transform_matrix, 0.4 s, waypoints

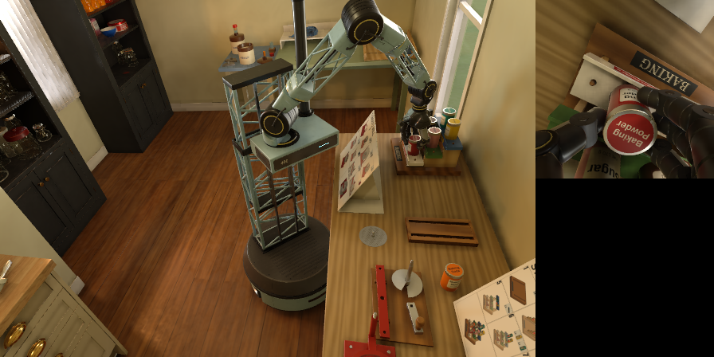R 320 559 133, 1 7 -100, -98 21 1, 47, tips 0 -31 175, 30 22 177, 0 39 178, -30 23 177. Base. Camera 1201 -566 1084, -71 29 -64, 47 87 -12
matrix: -0.208 -0.978 0.005 0.320 -0.976 0.208 0.066 0.559 -0.066 0.009 -0.998 0.133; gripper: 0.047; thumb: 0.000 -0.031 0.175; index: 0.030 0.022 0.177; middle: 0.000 0.039 0.178; ring: -0.030 0.023 0.177
base: 0.000 0.000 0.000

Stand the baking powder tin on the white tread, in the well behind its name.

matrix: -0.209 -0.978 -0.015 0.322 -0.978 0.208 0.035 0.562 -0.031 0.022 -0.999 0.127; gripper: 0.032; thumb: 0.000 -0.008 0.168; index: 0.030 0.014 0.175; middle: 0.000 0.018 0.172; ring: -0.030 0.015 0.175
